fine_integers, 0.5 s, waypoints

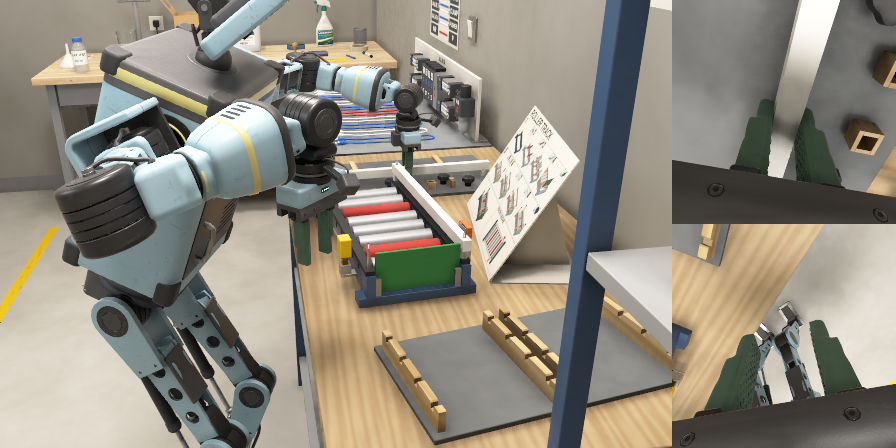R 368 -330 221, 0 0 -100, -42 -91 0, 41. L 401 570 41, 0 0 -100, 37 -93 0, 18. Base. Camera 616 -1236 682, -21 89 -41, 98 22 -2
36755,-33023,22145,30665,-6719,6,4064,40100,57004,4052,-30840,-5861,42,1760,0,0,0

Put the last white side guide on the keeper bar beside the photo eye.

36758,-33024,22145,30669,-6719,0,4064,40125,57021,10987,-30837,-5861,43,863,5,3,-2
